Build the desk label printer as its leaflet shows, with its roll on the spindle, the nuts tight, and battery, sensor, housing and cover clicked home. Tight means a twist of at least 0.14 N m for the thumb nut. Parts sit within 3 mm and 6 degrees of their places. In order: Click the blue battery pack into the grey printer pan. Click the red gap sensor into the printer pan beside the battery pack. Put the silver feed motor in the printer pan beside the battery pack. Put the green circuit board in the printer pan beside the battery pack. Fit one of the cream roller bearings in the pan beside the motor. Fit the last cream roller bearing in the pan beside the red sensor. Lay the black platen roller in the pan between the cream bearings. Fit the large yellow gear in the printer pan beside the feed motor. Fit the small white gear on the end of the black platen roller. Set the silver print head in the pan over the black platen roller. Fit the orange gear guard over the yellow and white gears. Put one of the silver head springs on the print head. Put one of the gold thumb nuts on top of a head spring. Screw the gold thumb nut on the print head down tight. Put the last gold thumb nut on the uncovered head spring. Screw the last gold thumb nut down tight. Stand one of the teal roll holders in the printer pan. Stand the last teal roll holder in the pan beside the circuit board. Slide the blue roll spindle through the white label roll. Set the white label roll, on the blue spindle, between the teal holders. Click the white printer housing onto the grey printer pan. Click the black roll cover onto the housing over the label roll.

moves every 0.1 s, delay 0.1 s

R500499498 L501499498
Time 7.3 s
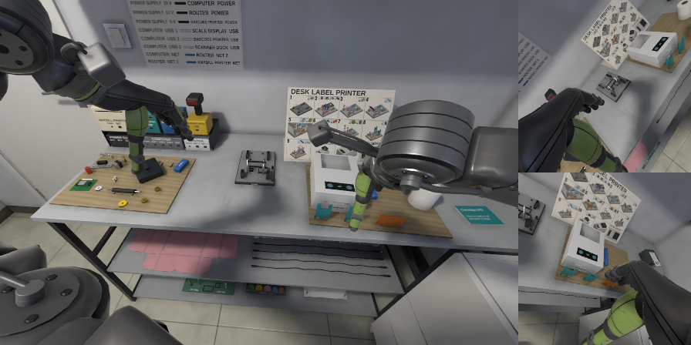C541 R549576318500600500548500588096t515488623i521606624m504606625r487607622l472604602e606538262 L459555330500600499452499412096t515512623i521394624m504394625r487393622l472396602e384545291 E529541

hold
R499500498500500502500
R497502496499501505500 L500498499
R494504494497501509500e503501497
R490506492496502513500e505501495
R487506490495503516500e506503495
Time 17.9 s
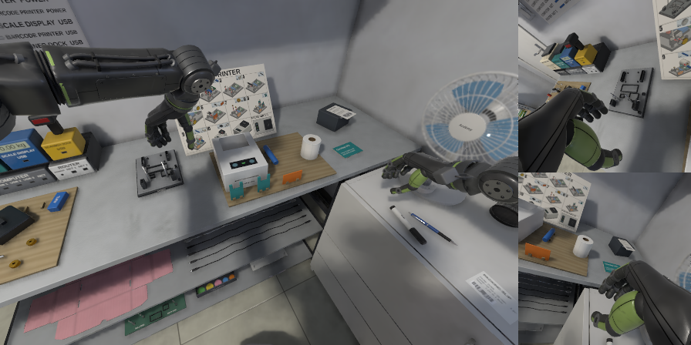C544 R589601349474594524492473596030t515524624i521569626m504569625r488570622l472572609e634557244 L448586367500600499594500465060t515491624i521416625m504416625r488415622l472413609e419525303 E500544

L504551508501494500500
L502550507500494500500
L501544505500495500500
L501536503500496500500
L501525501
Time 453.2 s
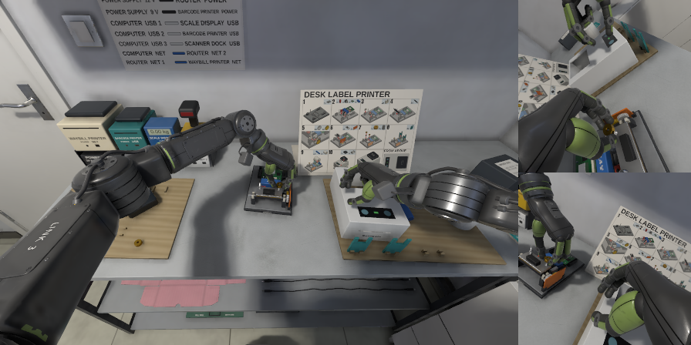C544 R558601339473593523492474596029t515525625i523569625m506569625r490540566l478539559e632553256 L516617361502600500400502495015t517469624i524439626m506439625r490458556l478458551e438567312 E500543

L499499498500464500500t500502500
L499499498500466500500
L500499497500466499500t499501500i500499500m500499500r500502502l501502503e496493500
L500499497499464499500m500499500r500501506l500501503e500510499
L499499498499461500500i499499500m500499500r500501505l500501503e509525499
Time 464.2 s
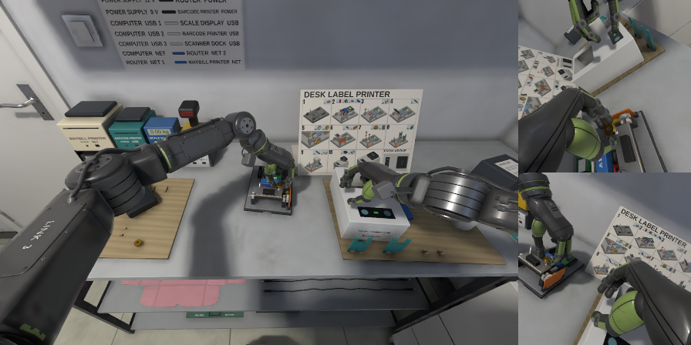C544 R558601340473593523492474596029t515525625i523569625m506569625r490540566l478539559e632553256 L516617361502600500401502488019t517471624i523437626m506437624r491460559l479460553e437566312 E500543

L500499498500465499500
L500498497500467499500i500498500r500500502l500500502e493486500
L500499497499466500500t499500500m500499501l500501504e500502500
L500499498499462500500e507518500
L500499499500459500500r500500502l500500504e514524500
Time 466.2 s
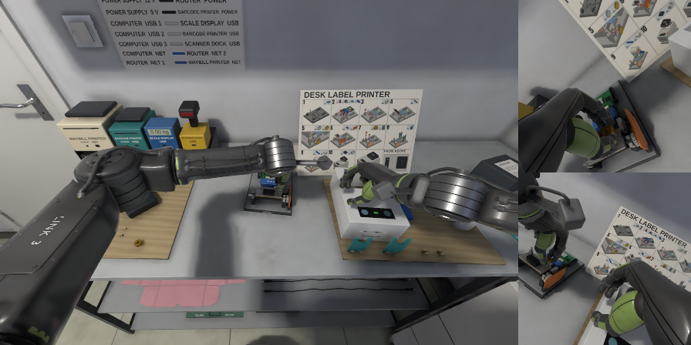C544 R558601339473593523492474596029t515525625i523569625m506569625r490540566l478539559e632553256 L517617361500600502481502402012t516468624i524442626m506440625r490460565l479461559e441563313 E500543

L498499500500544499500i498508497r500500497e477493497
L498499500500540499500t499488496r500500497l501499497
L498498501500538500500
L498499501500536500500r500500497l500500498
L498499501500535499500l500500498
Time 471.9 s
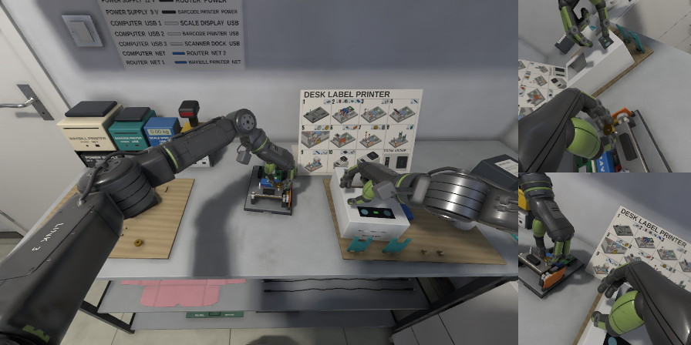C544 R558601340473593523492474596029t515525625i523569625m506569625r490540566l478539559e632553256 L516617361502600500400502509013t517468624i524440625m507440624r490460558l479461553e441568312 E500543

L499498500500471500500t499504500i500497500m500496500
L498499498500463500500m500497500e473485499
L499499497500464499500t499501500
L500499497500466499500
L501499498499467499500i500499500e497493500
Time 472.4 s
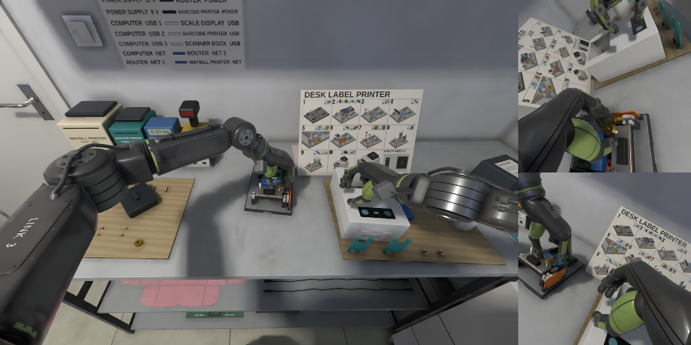C544 R558601339473593523492474596029t515525625i523569625m506569625r490540566l478539559e632553256 L516617361502600501407502463021t517472624i524436626m507436624r490460560l478461554e430562312 E500543

L500499498499464500500i500498500m500499501r500500502l500500502e503508500
L500500499499461500500t499500500r500499503e508522499
L500499499500458500500m500499501r500500504e517524500
L499498499500452500500t499501500m500499500r500499503l500500502
L500499499500447500500r500500502
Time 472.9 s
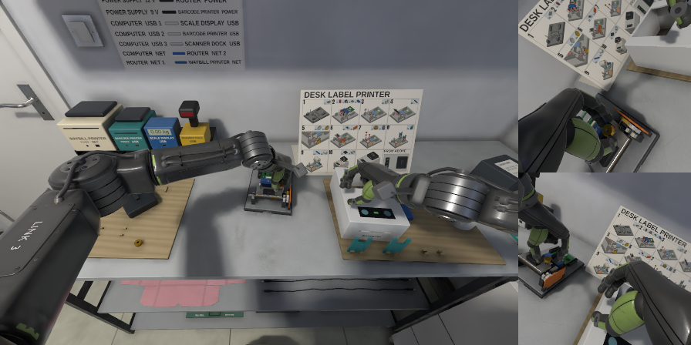C544 R558601340473593523492474596029t515525625i523569625m506569625r490540566l478539559e632553256 L517618361501600501453502412022t516471624i524434626m507435625r490459563l478461556e432566311 E500543

L500500500500445501500i499500500r500500502e550500503
L500499499499444501500l501500502e556496500
L500498499499445501500
L499499498499450501500t500496500i500506500m500505500e556493492
L499500497499469501500
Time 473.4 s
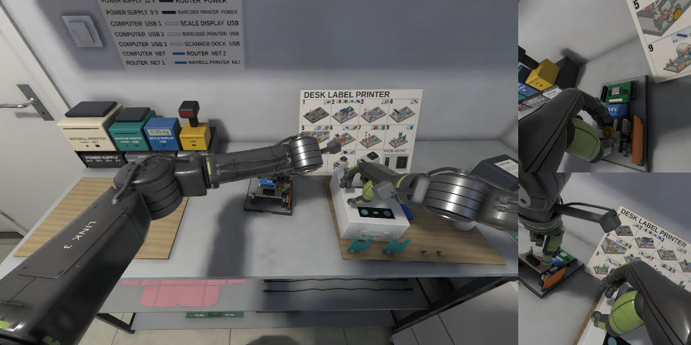C544 R558601340473593523492474596029t515525625i523569625m506569625r490540566l478539559e632553256 L517617362500600502551502414023t515472624i523434626m507434625r490460566l479461559e457568311 E500543

L498498498500493501500t500496500i500506500m500505500
L498499498500522501500t500496500i500506500m499500500e478496505
L498499498500545500500t500501500i500506499
L497499498500553500500i500507500
L497500498500555500500t499496499i499503499m500503499e446496502
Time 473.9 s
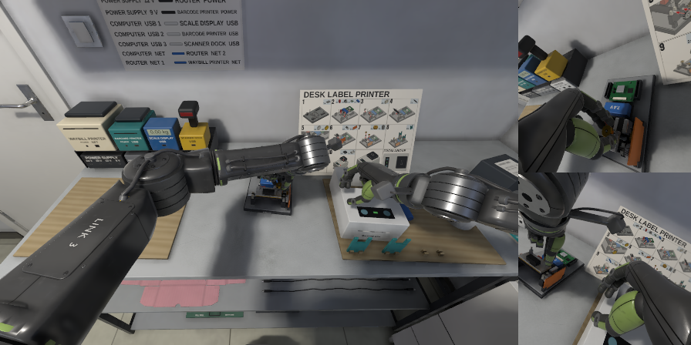C544 R557601339473593523492474596029t515525625i523569625m506569625r490540566l478539559e631553256 L517617361499600502553503415014t516469625i524442626m506438626r490460566l479461559e455564312 E500543

L498499498500555500500t500489497i499504498m500505498r500500498l500500498
L499499498500554499500t500484495i498507496m500507497r500500497
L498499499500548499500t500486496m500505498l501500497e468495496
L498498499500542499500i498509497r500500497
L498498500500539499500t500489497r500500497l501500498e489498498
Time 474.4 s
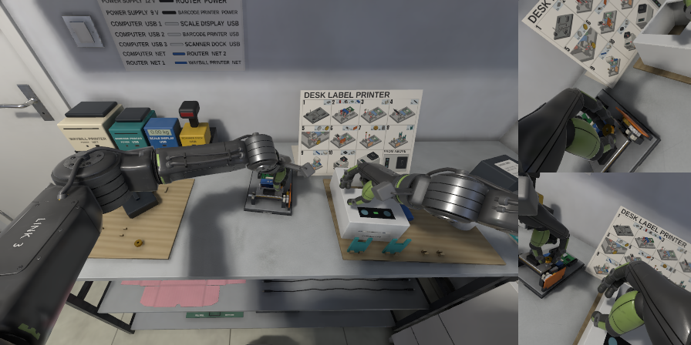C544 R558601339473593523492474596029t515525625i523569625m506569625r490540566l478539559e632553256 L517618360501600502449502414012t516467624i524441626m506440624r490460564l479461557e432562312 E500543

L498498501500537499500i498510497m500505498l500500498
L498498501500536499500r500500497l500500498
L498499501500536499500
L498499501500537499500r499500497l500499498
L499498501500539499500
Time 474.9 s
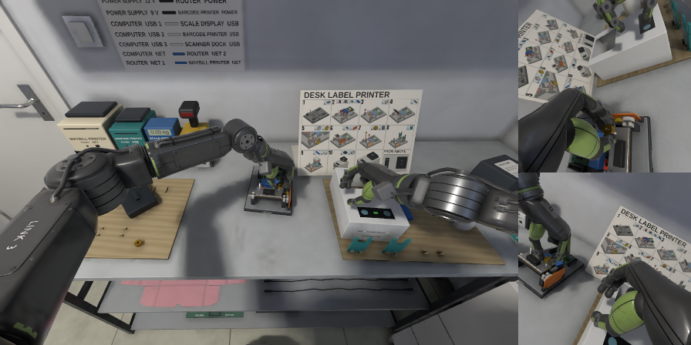C544 R558601340473593523492474596029t515525625i523569625m506569625r490540566l478539559e632553256 L517618361502600500406502467012t516467624i525441626m506440624r491460560l479461554e431565311 E500543

L499498501500532499500
L499498500500517499500r500499498l500499499
hold
hold
L499498500501501500500t500491497i498508497m500503499r500499499l500499499
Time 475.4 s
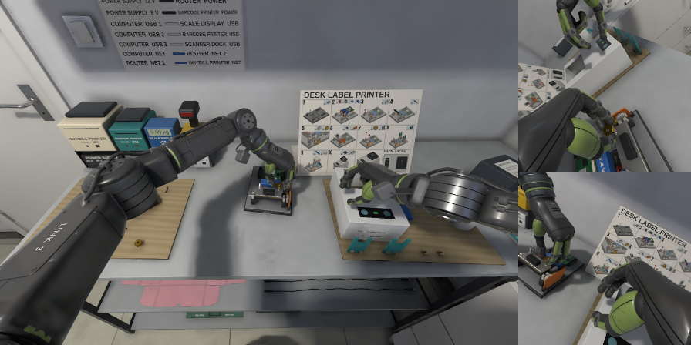C544 R558601340473593523492474596029t515525625i523569625m506569625r490540566l478539559e632553256 L517618361502600499401502511012t517468624i525441626m506441624r490459557l478459552e441568312 E500543

L499498500501499500500t500496499i499503499m500501500r500499500l500500499
L498498501500485500500t500501500i500499500m500499500r500500501l500500501e485493500
L498498500500469500500t500503500i500497500m500497500r500501501l500501501
L498498499500462500500t500505500i500495500m500495500
L499499499500464499500t500504500e481481499
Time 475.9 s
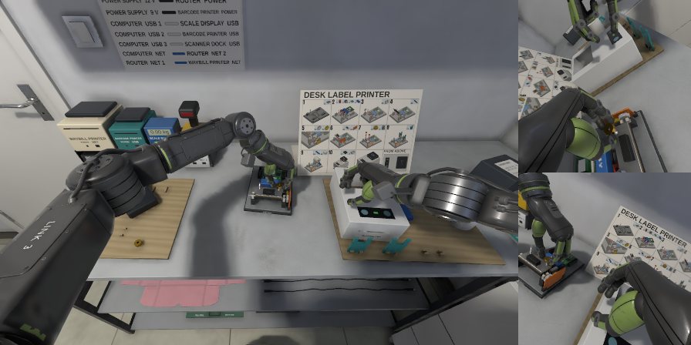C544 R558601340473593523492474596029t515525625i523569625m506569625r490540566l478539559e632553256 L516618361501600500401501488015t517469624i525439627m506439625r490459557l478459552e435566312 E500543

L500499498500466499500t500501500m500498500
L501499497499466499500t499499500i499496499m500499500r500500502l501501502e497494500
L500499497499464500500t499499500i499498499r500501504l501501504e501512499
L499500499500461500500l501501503e509526499
L500499500500457500500t499500500m500499500r500500506e518524500
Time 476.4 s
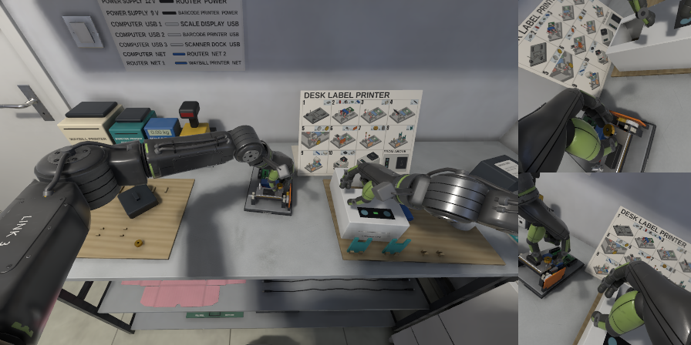C544 R558601340473593523492474596029t515525625i523569625m506569625r490540566l478539559e632553256 L517618360501600501429501429022t516472624i524433626m506435625r490460559l478460554e429562311 E500543

L500498500500451500500i500501500r500499504l500500502
L500499499500447500500
L500499499500445501500r500500502e551498503
L500499499499445501500l500500502
L500499499499445501500e561496495
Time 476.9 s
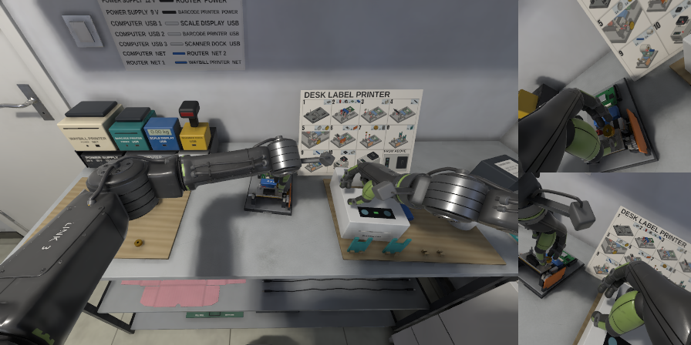C544 R558601340473593523492474596029t515525625i523569625m506569625r490540566l478539559e632553256 L517618361501600502514502401023t515472624i524434625m506434625r490459565l478460557e446568312 E500543

L499500498499451501500t500495500i500505500m500504501l501501502e555491492
L499498498500471501500
L498498498500497501500i500505500m500504500
L498499498500525501500t500501500i500506500m500506500
L497499499500546500500t500501500i500505500m500501499e453494509
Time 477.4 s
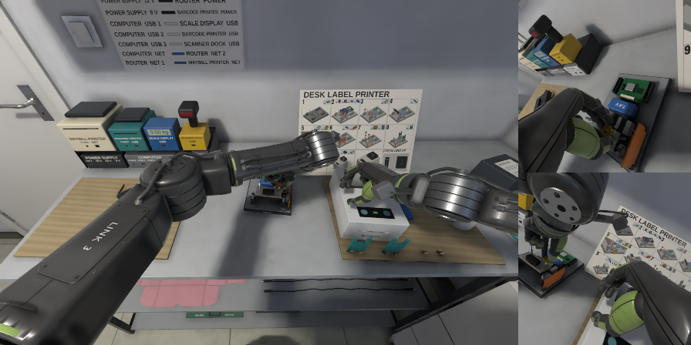C544 R557601340473593523492474596029t515525625i523569625m506569625r490540566l478539559e631553256 L517617361499600502570502428015t515469624i524439625m506437626r490460566l479461559e465566310 E500543

L497499498500554500500i500506500
L498499498500555500500t499498500i500503500m500501500
L499499498500555499500t500493498i499504498m500504499r500500499e453497499
L499499498500553499500t500488497i498506497m500507498r500500497l500500498
L498499499500548499500t501486495i498508496m500507497e472494497
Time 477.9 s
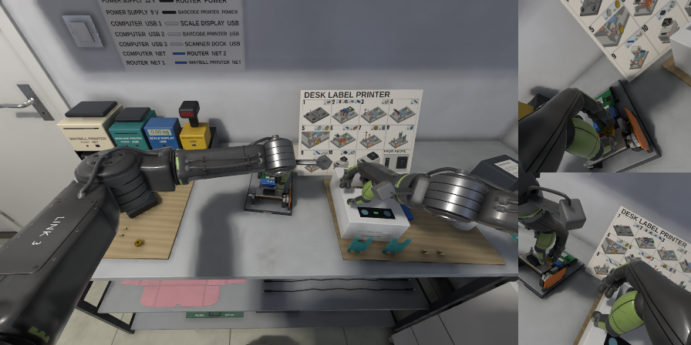C544 R558601339473593523492474596029t515525625i523569625m506569625r490540566l478539559e632553256 L517618361500600502482502402014t516470625i524442626m506440625r490460566l479461559e438563313 E500543

L498499499500543499500t500487497i498509497r500500497l501500497
L498498499500539499500r500500497l501499497
L498498500500537499500t499489497
L498498501500536499500r500500497l500500498
L498498501500536499500i498510496r500500497l500500498
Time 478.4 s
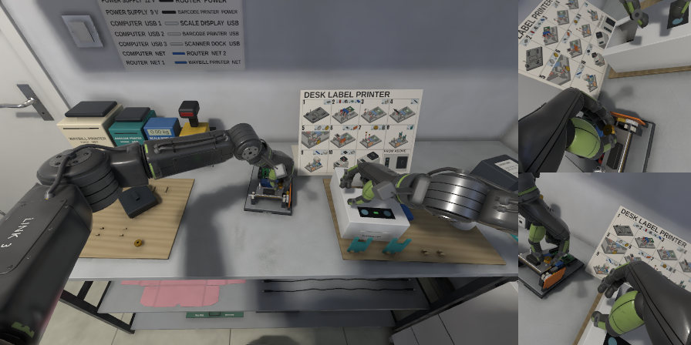C544 R558601339473593523492474596029t515525625i523569625m506569625r490540566l478539559e632553256 L517618361501600501417501444011t517468625i524441626m506442625r491460561l479461555e429563311 E500543

L498498501501537499500
L498499501501539499500m500505498r499499497l500499498
L498498500500531499500
L499498500500515499500
Lt496489497r500499499l500499499
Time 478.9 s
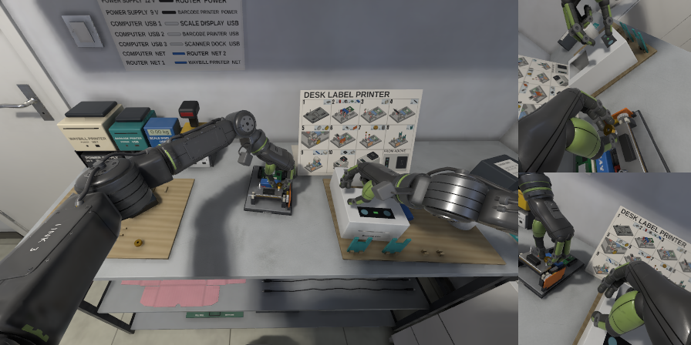C544 R558601340473593523492474596029t515525625i523569625m506569625r490540566l478539559e632553256 L517618361502600500400502507011t518468624i525441626m506442625r490460557l479460552e440569312 E500543

hold
hold
Lt498494498i499505498m500502499
Lt501500500i500500501m500501500
Lt500502500i500498500m500498500
Lt500504500i500496500m500496500r500501500
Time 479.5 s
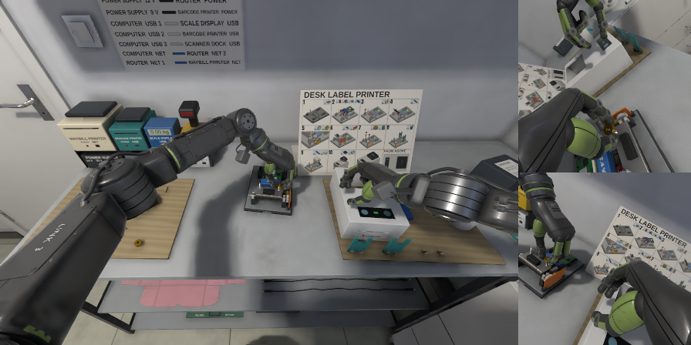C544 R557601340473593523492474596029t515525625i523569625m506569625r490540566l478539559e632553256 L517618361503600500401503510012t519468624i525440626m506442625r490459557l478459551e441569312 E500543

Lt498509500i500490499m500489500r500501502l500501502
Lt497507500i500490499m500489500r500502503l501502503
Lt497503500i499494499m500493500r500500506l501502505
Li499499500m500498500r500500504l500500504
L499497498r500500503l500500503
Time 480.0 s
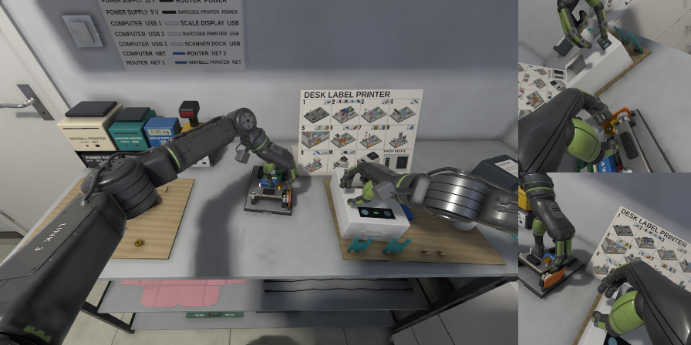C544 R558601339473593523492474596029t515525625i523569625m506569625r490540566l478539559e632553256 L517617361503600500401503510031t516476625i524429625m506430625r490460561l479461555e441568312 E500543

L499495498t499500500m500501500r500500502l500500502
L499493499502498500500r500500502l500500502
L499492499504495500500i500501500r500500502e489493500
L498493499505492500500t499512500i500489500m500488500r500500502l500500502
L498494498507489500500t500515500i500485500m500485500
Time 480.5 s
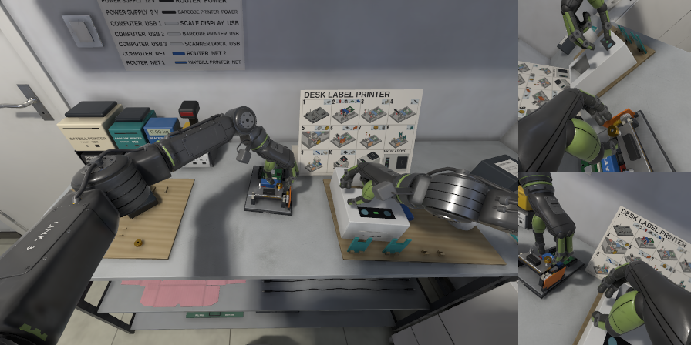C544 R558601339473593523492474596029t515525625i523569625m506569625r490540566l478539559e632553256 L517615361502600504400502505031t515476625i524430626m506431625r490460565l478461559e439567312 E500543

L499496497509487501500
L500497497510486501500
L501498498511486501500
L501498498511486502500
L500499497510485503500
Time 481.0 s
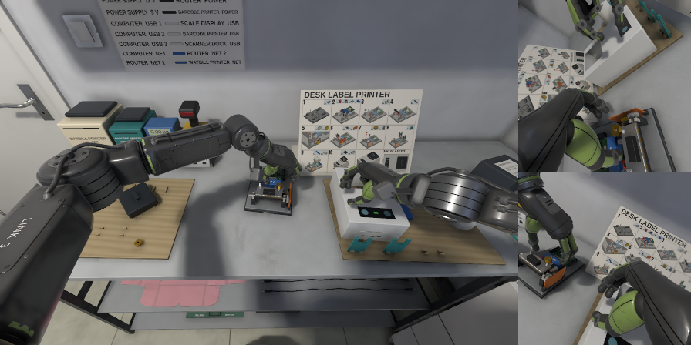C544 R558601339473593523492474596029t515525625i523569625m506569625r490540566l478539559e632553256 L517614361497598522402501481060t515491625i524416626m506416625r490460566l478461560e429562311 E500543

L500499497509485503500e501486501
L501499497509486503500
L502498498509486504500
L501498498509485505500
L501499498509485506500
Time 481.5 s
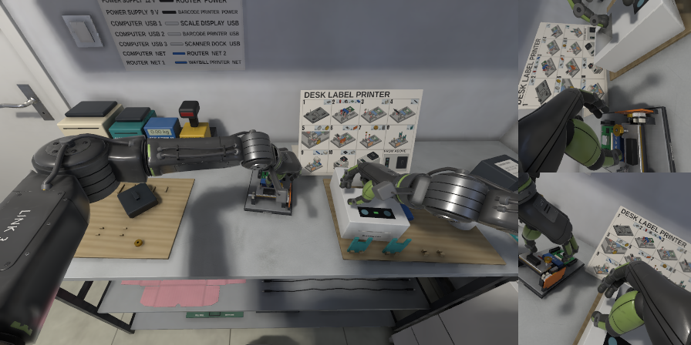C544 R558601340473593523492474596029t515525625i523569625m506569625r490540566l478539559e632553256 L517613361483592536411501455060t515491625i524415626m506416625r490460566l478461560e431557312 E500543

L501499498509485506500
L501499498509485506500
L501499498508486507500
L502500499507486507500
L502499499507485508500
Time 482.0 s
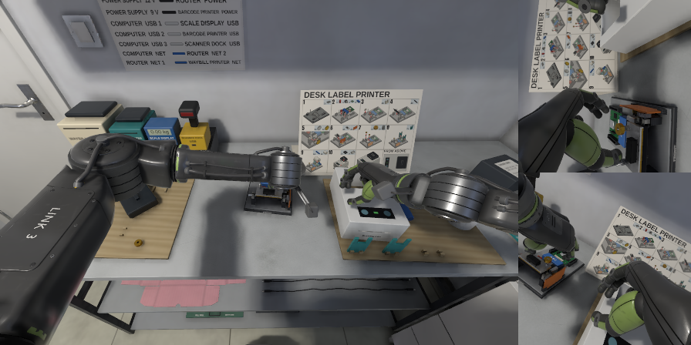C544 R558601340473593523492474596029t515525625i523569625m506569625r490540566l478539559e632553256 L517613361463583542425500434060t515491625i524415626m506416625r490460566l478461560e442557313 E500543

L501500499507485509500
L501500499507486509500e533508497
L501499499506486509500e532516495
L501499499505487508500e528519493
L501499499504489507500e525518492
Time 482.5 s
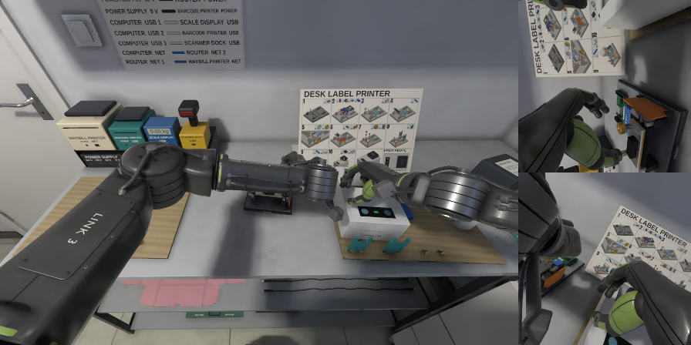C544 R557600339473593523492474596029t515525625i523569625m506569625r490540566l478539559e632553256 L517612361440570538446500416060t515491625i524415626m506416625r490460566l478461560e459560312 E500543

L500500499503491506500
L499501499502494504500e516509495
L499499499501497502500
hold
L499498499
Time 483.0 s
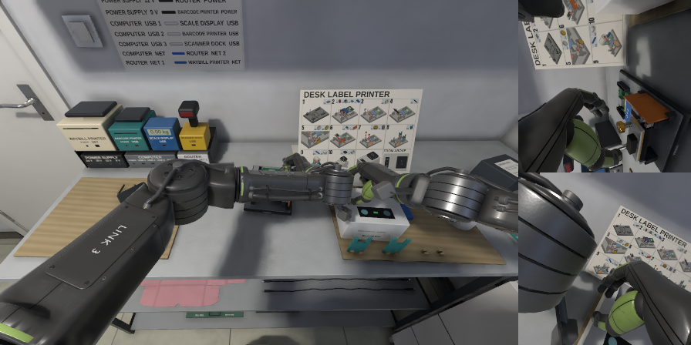C544 R557601340473593523492474596029t515525625i523569625m506569625r490540566l478539559e631553256 L517613361428562532459499409060t515491625i524415626m506416625r490460566l478461560e468567309 E500543

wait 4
L499500499
hold
hold
hold
Li499499500m500501500
Lt500505501i498494501m499510497
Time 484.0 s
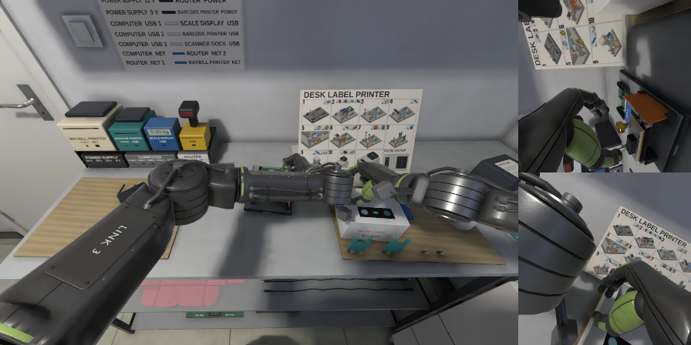C544 R557601340473593523492474596029t515525625i523569625m506569625r490540566l478539559e631553256 L517613361428562532459500409060t515491625i524415626m506416625r490460566l478461560e468567309 E500543

Lt500513500i495486500m499529481
Lt500518499i494482499m499536463
Lt500516498i494486497m500527460
Li498492498m500511471
Li498497499m501504488
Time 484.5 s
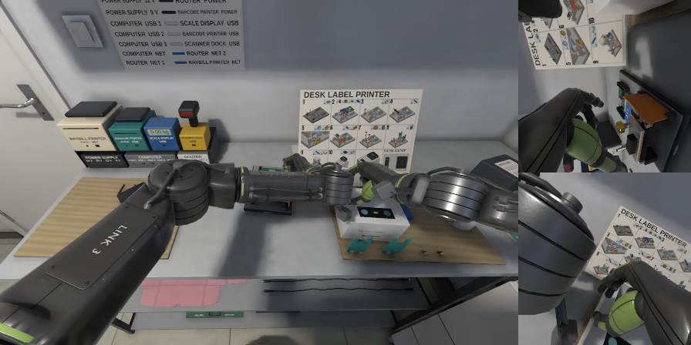C544 R557601340473593523492474596029t515525625i523569625m506569625r490540566l478539559e631553256 L517613361428562532459500409070t515510624i517396624m505455585r490460566l478461560e468567309 E500543

Lm501502493
Lm501501496
Lt500489501i499517502e502504499
L499499499i499518502
Lt500486501i500515501e500508498
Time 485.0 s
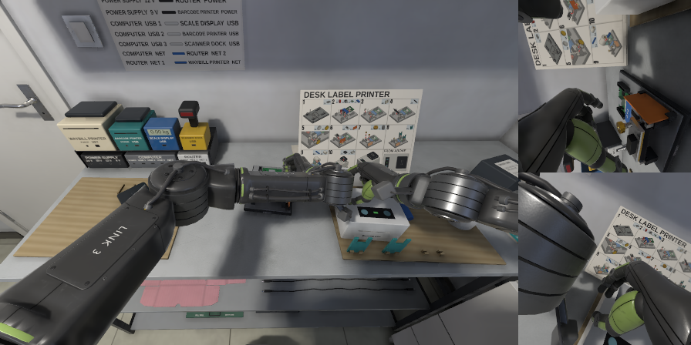C544 R557601340473593523492474596029t515525625i523569625m506569625r490540566l478539559e631553256 L517613361428562532459500409061t515506624i515404625m506457575r490460566l478461560e468567309 E500543

L499500499t500488500i500511500
L499501499t500488500i500511500
Lt500488500i500511500
L499501499t500489500i500511500
L499502499t500490500
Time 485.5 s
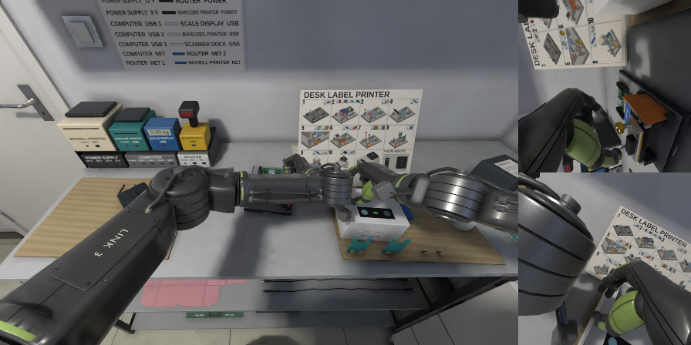C544 R557601340473593523492474596029t515525625i523569625m506569625r490540566l478539559e631553256 L517614361428562532459500409033t515487625i515423626m506457575r490460566l478461560e468570309 E500543

L499505498t500491500i500506500e502508498
L499507498t500498500i500502500e502511497
L499508499t500498499i500508498m500500499r500499499l501500499e503510497
L499506500t500496500i500503500m500499500r500499500l501500500e503509497
L499504499e502508497
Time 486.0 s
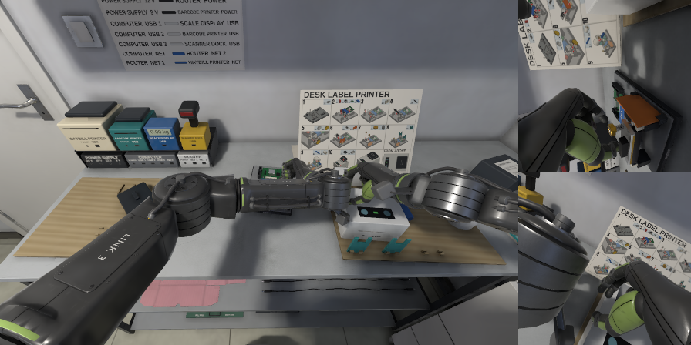C544 R557601340473593523492474596029t515525625i523569625m506569625r490540566l478539559e632553256 L518617361428562532459500409019t515479624i515433625m506457574r490460565l479461560e468573308 E500543

Lt500496500r500500501e501504498
Lt500496499i500504499m500500499l500500499
Lt500499500i499500500m500501500l499500500
Li500499500l499500500
Ll500500501
Li500499500l501500500
Lt500495500i500505500
hold
